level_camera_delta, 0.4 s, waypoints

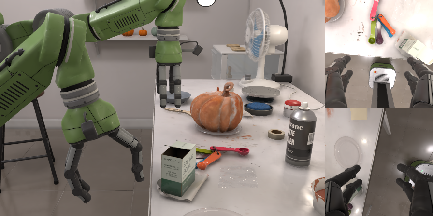R -89 306 538, 27 96 -1, -93 26 -26, 79, tips 18 -48 147, 18 47 147, -18 48 147, -18 -48 146. L 16 249 893, 0 100 0, 8 0 -100, 123, tips 18 69 146, 18 -69 147, -18 -69 147, -18 69 146. Camera 1187, 0 30 95, 100 0 0

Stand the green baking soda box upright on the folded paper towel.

done
